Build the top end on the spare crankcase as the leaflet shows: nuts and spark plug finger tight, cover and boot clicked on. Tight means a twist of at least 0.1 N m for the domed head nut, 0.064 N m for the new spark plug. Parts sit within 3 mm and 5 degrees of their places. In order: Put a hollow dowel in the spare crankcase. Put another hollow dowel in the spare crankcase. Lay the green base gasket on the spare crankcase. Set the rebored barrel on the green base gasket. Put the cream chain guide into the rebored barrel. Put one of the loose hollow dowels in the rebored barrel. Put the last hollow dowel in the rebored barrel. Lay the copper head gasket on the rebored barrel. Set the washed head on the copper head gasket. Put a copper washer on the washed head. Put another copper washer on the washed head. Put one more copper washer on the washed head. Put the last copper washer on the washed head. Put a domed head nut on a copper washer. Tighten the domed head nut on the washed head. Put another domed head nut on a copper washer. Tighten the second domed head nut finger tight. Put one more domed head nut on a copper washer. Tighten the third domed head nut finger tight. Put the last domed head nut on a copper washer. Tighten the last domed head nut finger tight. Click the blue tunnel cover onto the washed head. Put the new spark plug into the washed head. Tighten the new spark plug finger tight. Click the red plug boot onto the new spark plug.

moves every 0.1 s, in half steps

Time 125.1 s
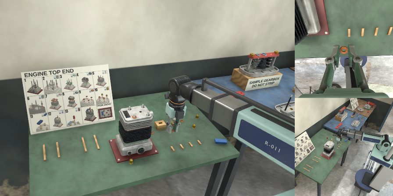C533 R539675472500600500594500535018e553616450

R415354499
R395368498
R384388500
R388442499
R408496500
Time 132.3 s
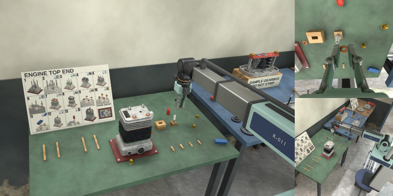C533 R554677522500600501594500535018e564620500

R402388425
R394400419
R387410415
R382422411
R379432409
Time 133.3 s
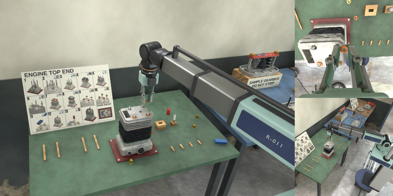C533 R508651487500600501594499535018e525595468

R471506478
R490502493
hold
hold
R500510500
R502518501
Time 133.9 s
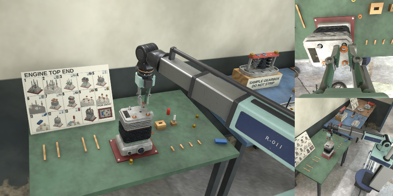C533 R506652486500600500594500535018e522596466

R502524501
R500524500
R500518500
hold
hold
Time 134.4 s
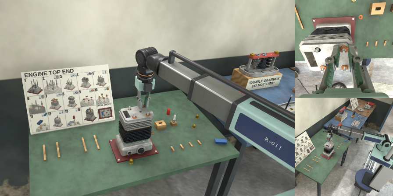C533 R506656486500600500594500535018e522600466

hold
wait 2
R500500500500500500514
R500500500500500500509
hold
hold
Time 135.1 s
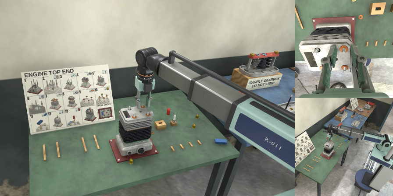C533 R506656486500600500594500535032e522600466

hold
hold
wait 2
R507466508500494500500
R517440521500484500500
R547446552500462500500
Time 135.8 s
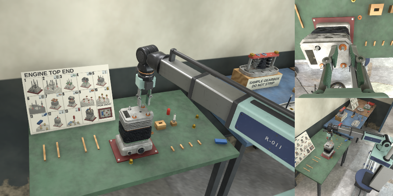C533 R507652487500600500593500538027e523596467

R573484582500440500500
R580546589500420500500
R570598578500408500500
R549636551500402500500
R532656532501400498500
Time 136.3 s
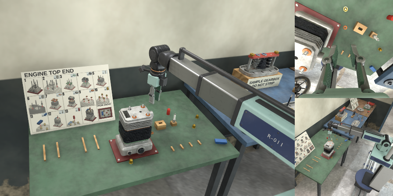C533 R520661502500600500560501580027e534604481

R516664514501402498500
R504666502501406498500
R497660492500416500500
R492644488502432501500
R494598489502456501500
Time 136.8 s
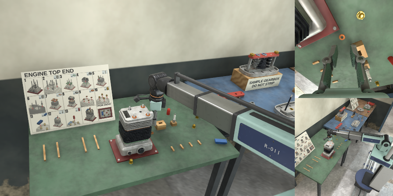C533 R522695503500600500500500600027e535634482

R496550494
R499516497500492500500
hold
hold
hold
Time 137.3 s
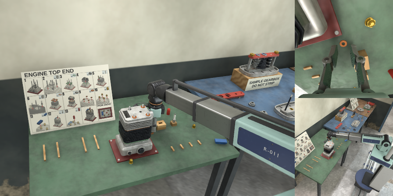C533 R521701502500600500490500600027e534639481

R503520499
R505538498
R505544498
R503532499
hold
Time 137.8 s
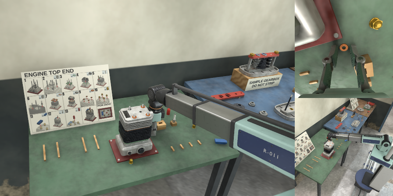C533 R522707502500600500491500600027e535644481

R500506500
hold
R500502500500500500490
R500502500500500500490
R500502500500500500490
hold
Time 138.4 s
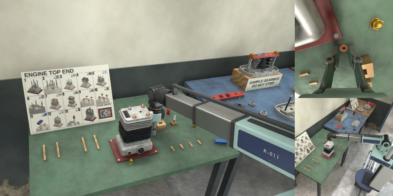C533 R522708502500600500491500600018e535645481

R500502500500500500495
hold
R500502500500500500493
R500502500500500500504
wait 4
R500458500
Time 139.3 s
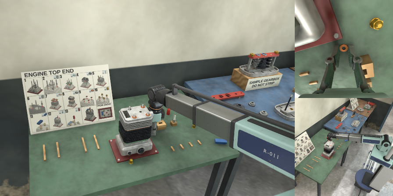C533 R522707502500600500491500600018e535645481

R498412499
R496368498
R494352495
R490346493
R485344489
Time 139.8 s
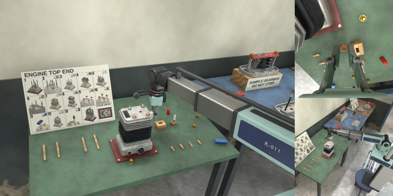C533 R521680501500600500491500600018e534624480

R479344484
R472346479
R462350472
R450356464
R432374451
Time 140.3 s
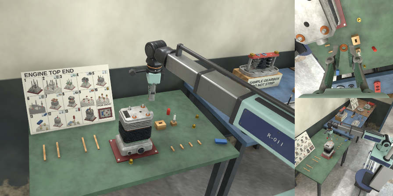C533 R514649496500600500491500600018e529596476

R414400439
R399454428
R395508426
R416556439
R443578461
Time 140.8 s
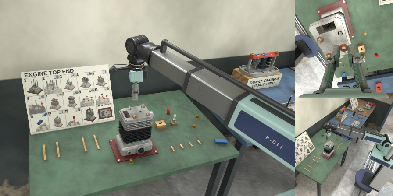C533 R495645482501600500491500600018e512589464

R472564479
hold
hold
R498502499
hold
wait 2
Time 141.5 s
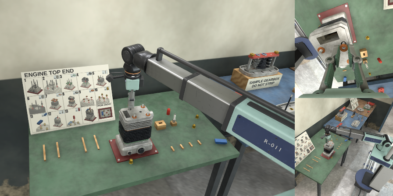C533 R492652480500600500491500600018e510596462

R500508500
R500516500
R500524500
R500526500
hold
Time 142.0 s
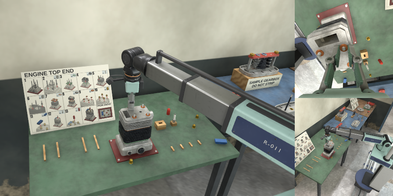C533 R492655480500600500491500600018e509599462

R500510500
hold
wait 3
R500500500500500500515
R500500500500500500509
hold
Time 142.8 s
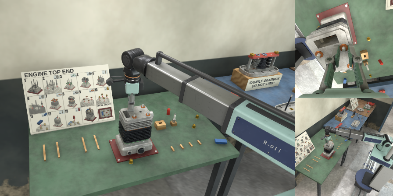C533 R492656480500600500491500600024e510600462

hold
hold
hold
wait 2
R504470506500496500500
R510444518500490500500
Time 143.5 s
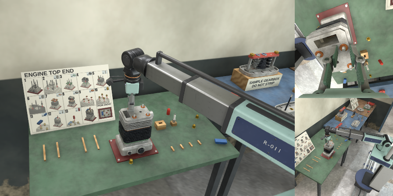C533 R493655480500600500490500600027e510599462

R523436555500474500500
R539454593500458500500
R550498617500442500500
R552540623500432500500
R547582609500426500500
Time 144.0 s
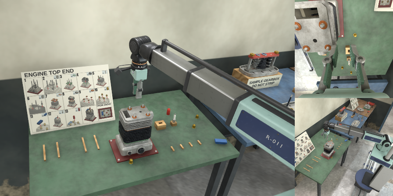C533 R499648495500600500466500594027e515594478

R539610593500422500500
R531630571500420500500
R524640553502420501500
R518648537502424501500
R513650526503430499500
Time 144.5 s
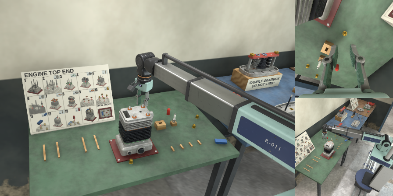C533 R506675513500600499418500557027e520617492

R508644517501440498500
R505628509500450500500
R502588505500468500500
R502546501
hold
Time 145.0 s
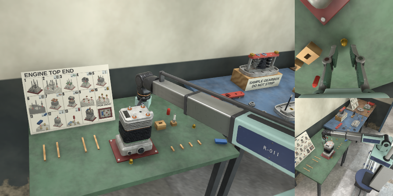C533 R507699515500600500404500528027e521637495

hold
hold
R498516499500498500500
R498532499
R498542499
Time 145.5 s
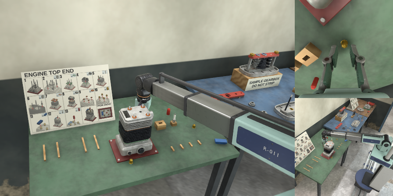C533 R507701515500600500404500527027e521640495

R500540500
R500526500
hold
hold
R500502500502500501480
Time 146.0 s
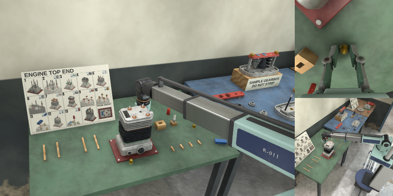C533 R507706515500600500404500527027e521644495

hold
hold
hold
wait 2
R499458497500492500500
R498416495500484500500
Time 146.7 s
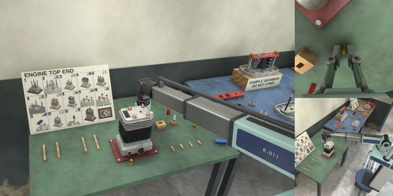C533 R507706515500600500403500526014e521643494

R497374488500476500500
R498356481498470499500
R494350471498466499500
R491350461500462500500
R487354446500460500500
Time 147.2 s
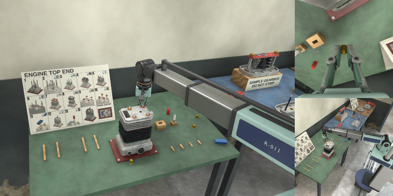C533 R506677511500600500400500505014e520618490

R486360434500456500500
R482368419500456500500
R481378408500456500500
R477394391500458500500
R474410378498460499500
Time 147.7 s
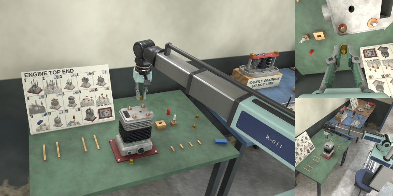C533 R503652496500600501403500477014e518594474

R471438366498462499500
R470470363500464500500
R474512383500470500500
R480542414499478502500
R488544453497486501500
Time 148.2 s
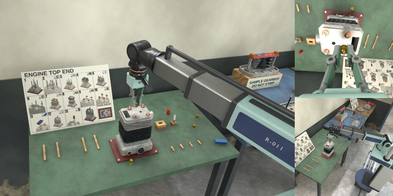C533 R497645469500600501412500452014e515590450

hold
R499510493
R499502497500500500500
hold
hold
